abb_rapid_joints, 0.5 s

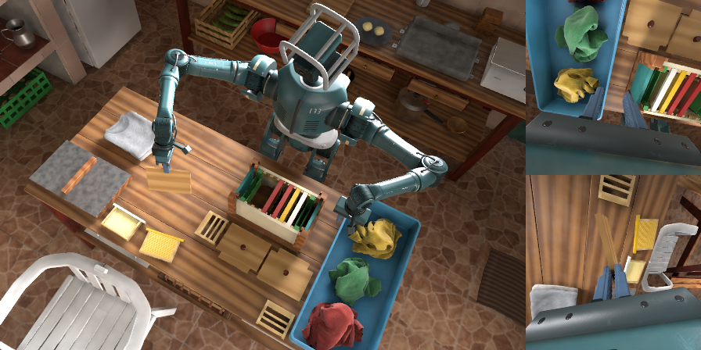R joints 117 59 -113 92 -80 78 -84, 527 -339 276, 23 5 -97, 89 41 23, 7. L joints 122 69 -107 109 -75 99 40, 402 335 303, 0 0 -100, -1 -100 0, 36. Torso joints 422. Base. Camera 1020 252 1548, -45 -18 -88, -47 88 6
T_ROB_R: MoveAbsJ [117.0,58.7,-112.6,91.6,-80.5,77.6,-83.6], vmax, fine, tool0;
T_ROB_R: g_MoveTo 7.2;
T_ROB_L: MoveAbsJ [122.2,68.5,-107.2,109.4,-74.8,98.7,39.6], vmax, fine, tool0;
T_ROB_L: g_MoveTo 35.7;
Set_torso [422.0];
Set_base [0.0,0.0,0.0];

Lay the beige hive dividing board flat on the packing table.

T_ROB_R: MoveAbsJ [108.8,55.9,-115.1,71.9,-79.7,68.4,-85.1], vmax, fine, tool0;
T_ROB_R: g_MoveTo 0.2;
T_ROB_L: MoveAbsJ [122.5,68.4,-107.1,109.1,-74.5,99.0,39.5], vmax, fine, tool0;
Set_torso [418.9];
Set_base [-0.1,-0.2,0.0];
